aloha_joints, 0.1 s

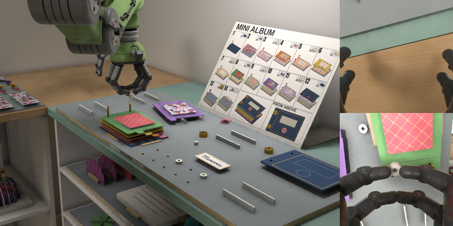R joints -46 17 32 53 133 129 8, 429 166 900, 0 -2 -100, -99 14 0, 9, tips 18 -13 131, 18 11 131, -18 6 129, -18 -6 129. L joints 29 36 24 30 35 -109 -11, 576 477 887, 0 0 -100, -96 28 0, 122, tips 18 69 147, 18 -69 146, -18 -69 147, -18 69 147. Torso joints 782. Base. Camera -225 -936 1277, 55 77 -32, 81 -58 1
[0.513, 0.626, 0.420, 0.520, 0.612, -1.904, -0.187, 0.97, 0.018, 0.069, 0.147, 0.018, -0.069, 0.146, -0.018, -0.069, 0.147, -0.018, 0.069, 0.147, -0.811, 0.289, 0.565, 0.932, 2.322, 2.255, 0.140, 0.07, 0.018, -0.013, 0.131, 0.018, 0.011, 0.131, -0.018, 0.006, 0.129, -0.018, -0.006, 0.129, 0.782, 0.000, 0.000, 0.000]

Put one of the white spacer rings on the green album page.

[0.512, 0.621, 0.426, 0.523, 0.615, -1.910, -0.184, 0.97, 0.018, 0.069, 0.147, 0.018, -0.069, 0.146, -0.018, -0.068, 0.146, -0.018, 0.069, 0.146, -0.833, 0.422, 0.468, 0.855, 2.384, 2.162, 0.222, 0.00, 0.018, -0.009, 0.128, 0.018, 0.004, 0.128, -0.018, 0.002, 0.127, -0.018, -0.002, 0.127, 0.782, 0.000, 0.000, 0.000]
